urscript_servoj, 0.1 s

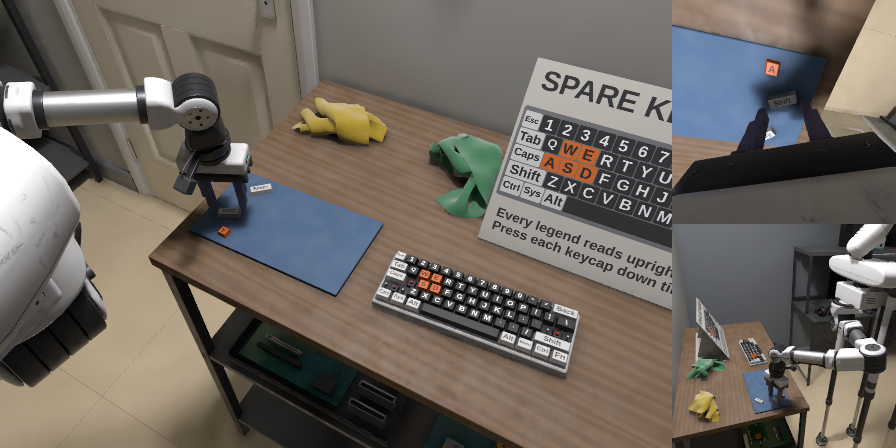R joints -77 94 100 125 97 79 110, 633 115 858, 6 3 -100, -37 93 0, 46. Torso joints 649. Base. Camera 131 -406 1571, 56 34 -75, 46 -88 -5
servoj([-1.3512, 1.6365, 1.7448, 2.1746, 1.6843, 1.3703, 1.9235])
rq_move(148)
set_torso([0.649])
set_base([0.000, 0.000, 0.0000])

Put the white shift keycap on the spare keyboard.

servoj([-1.3516, 1.6274, 1.7626, 2.1762, 1.7026, 1.3605, 1.9192])
set_base([0.000, 0.000, -0.0003])
